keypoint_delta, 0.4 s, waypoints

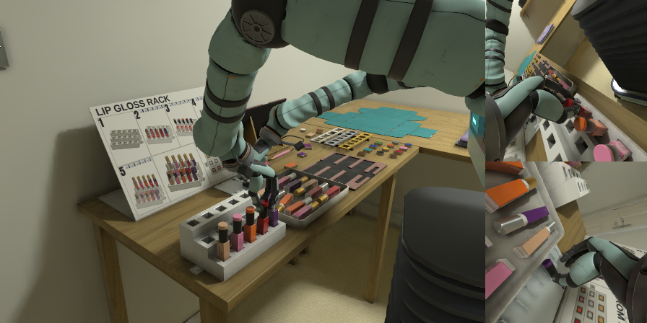R 16 423 946, -28 93 24, -66 0 -75, 25, tips 12 21 105, 18 59 106, 3 58 106. L 39 364 668, 0 100 0, -78 0 -62, 5, tips 20 -29 103, 21 -53 106, 3 -41 102. Base. Camera 466, 0 37 93, 100 0 0

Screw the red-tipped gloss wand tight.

R500500500503500503497500496t500499500i500501500m500500500 L501500500493500493508500506t498506501i500495500m500491501 B500500500
